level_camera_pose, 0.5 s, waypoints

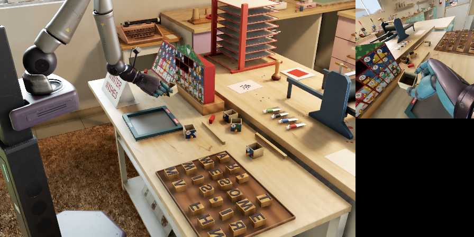R -67 648 1426, 56 64 52, 68 0 -74, 25, tips 15 19 124, 15 73 126, 7 45 63, -10 43 56, -22 42 51. Base. Camera 788, -1 49 87, 100 3 0
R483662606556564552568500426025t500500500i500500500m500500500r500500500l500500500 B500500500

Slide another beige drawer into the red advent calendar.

R481659625559570541557499418010t500513498i501488498l501500500
